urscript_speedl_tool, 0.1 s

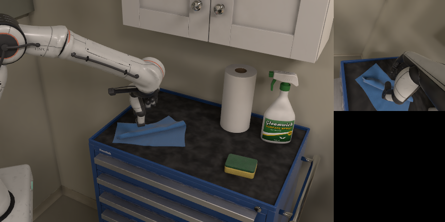R -103 769 1168, 0 100 5, -21 -5 98, 16, tips 24 40 154, 24 93 156, 9 62 106, -14 57 94, -30 56 85. Camera 1791, 0 53 85, 100 0 0

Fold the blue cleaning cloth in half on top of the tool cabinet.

speedl(in_tool([-0.165, 0.066, 0.014, 0.10, -0.03, -0.57]), a=5)
rq_move(224)
set_thumb([0.000, 0.000, 0.000])
set_index([0.000, 0.000, 0.000])
set_middle([0.000, 0.000, 0.000])
set_ring([0.000, 0.000, 0.000])
set_little([0.000, 0.000, 0.000])
